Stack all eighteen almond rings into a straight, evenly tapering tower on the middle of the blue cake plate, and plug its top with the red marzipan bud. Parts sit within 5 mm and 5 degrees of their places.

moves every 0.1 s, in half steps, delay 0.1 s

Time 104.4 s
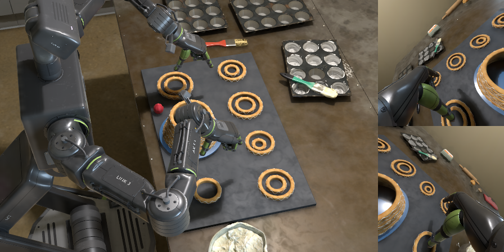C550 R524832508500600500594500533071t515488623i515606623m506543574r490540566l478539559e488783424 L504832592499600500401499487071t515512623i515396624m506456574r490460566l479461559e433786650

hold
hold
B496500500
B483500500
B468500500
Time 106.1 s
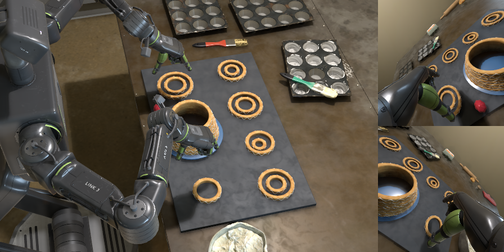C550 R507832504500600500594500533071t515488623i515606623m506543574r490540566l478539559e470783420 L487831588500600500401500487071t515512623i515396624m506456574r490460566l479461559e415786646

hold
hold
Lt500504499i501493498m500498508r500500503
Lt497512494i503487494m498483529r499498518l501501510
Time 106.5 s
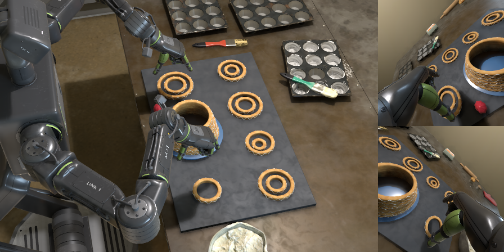C550 R507832504500600500594500533071t515488623i515606623m506543574r490540566l478539559e470783420 L487832588499600500401499487071t515512623i515395624m506456574r490460566l479461559e415786646

Lt500519488i505479486m497446540r496469545l498489534
Lt501519486i505481486m498424526r494429542l493452544
Lt503513489i503488490m500431504r498414517l489418516
Lt500506494i502494495r501439494l493429493
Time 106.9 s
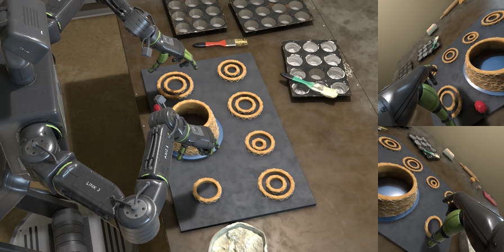C550 R507832504500600500594500533071t515488623i515606623m506543574r490540566l478539559e470783420 L487832588499600500401499487096t515530612i519376612m503408616r487432611l477450595e415786646

Lt498502497l497460478
Lt499501499r501493495l501489489
Ll500495494
Rt501496499i501505498m500502506r500500502
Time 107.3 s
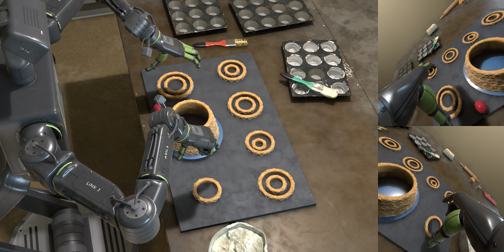C550 R507832504500600500594500533071t515488623i515606623m506543574r490540566l478539559e470783420 L487832588499600500401499487096t514536606i521370607m504370608r487370605l470378587e415786646

Rt500488494i503514493m498515526r499503518l501497506 Lr500499500l499497496
Rt499481489i505520488m497550540r497528543l499508531
Rt500480486i505518487m498571529r495569543l494544545
Rt500487490i503512490m500567508r499586517l489581521
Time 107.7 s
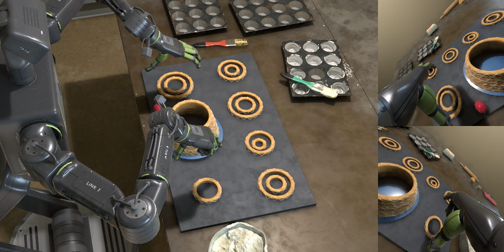C550 R507832504500600500594500533096t515473616i519622615m503572611r488553600l479539580e470783420 L487832588499600500401499487096t515536606i521370607m504370608r487369604l469375583e415786646

Rt500495494l492573496
Rt500498496m500519493r502528489l496544478
Rm500508496r500508496l500515487
R500498498r500502499 L498498501
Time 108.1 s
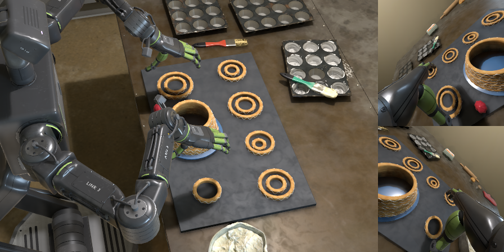C550 R507832504500600500594500533096t515464607i521630607m504626610r488629606l469619590e470783420 L487832588499600500401499487096t515536606i521370607m504370608r487369604l469375583e415786646

R509498496l500502498 L499504506
R524500495t500504505i500491507m500494506r500492507l502495506 L501514515t500497503i500502501m500501501r500504504l501503504
R542510496t500512510i500488509m500488510r500488509l503491510 L502532525500500498500t500497502i500503502
R559520496t500505505i500497501m500499500r500494505l502495505 L503550532t500497503i500504503m500503503
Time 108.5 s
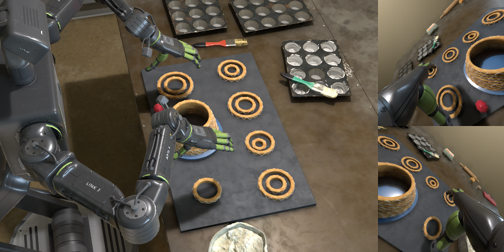C550 R510832504500600500594500533096t515464607i521628609m504629609r488629606l469624585e470784420 L487833589499600500401499487096t515536607i521370608m504370609r487370605l469375584e414787646

R576528492500500498500t500500501i500495504m500496503r500495504l501496504 L500564535500500498500t500499500i500502501m500501500
R585532490t500499500m500496503l500498502 L499570537501500496500t500499501i500501501m500502502
R587534490t500502501i500496503m500496504r500497502e517514525 L498568533i500501500m500501500
R588534492501500496500t500504502i500498501m500497502e517512531 L497562528499500496500t500498502i500502501e481522504
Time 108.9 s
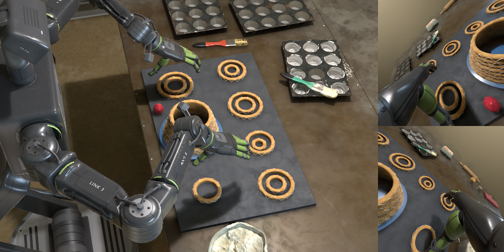C550 R526838502500600500594501533096t515469612i521620615m504622615r488620614l472616594e473787423 L488846597501600500401501487096t515533609i521374610m504372610r487373608l470378587e409793648

R586532494t500504502m500499501e519516531 L497548520t500499500i500500501e487512503
R584532492e522518538 L499532512500500498500t500497502i500501501m500501501
R587536488501502496500t500502501e523520543 L501516506t500499501i500499499m500499500
R588538486i500497502m500498501 Lt500497503i500501500m500500501
